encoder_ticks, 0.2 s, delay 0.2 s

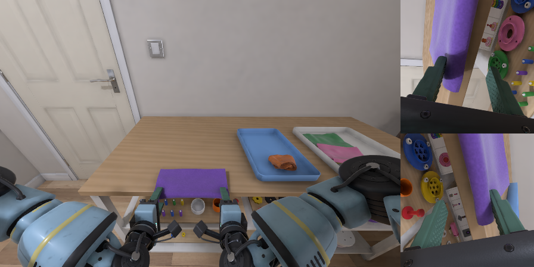R joints 122 20 -124 127 2 -100 32, 518 -78 749, 94 2 -34, 34 0 94, 54. L joints 123 32 -127 132 -5 -95 30, 521 141 749, 94 -2 -34, -34 0 -94, 52. Torso joints 264. Base. Head 0 32. Camera 246 0 1186, 85 0 -53, 0 -100 0
3437,2275,637,3489,2075,907,2416,54,3447,2416,598,3547,1989,967,2394,52,264,0,0,2048,2048,2412

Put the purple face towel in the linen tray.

3446,2280,645,3490,2083,912,2408,44,3459,2423,609,3553,2008,978,2385,42,264,0,0,2048,2048,2413
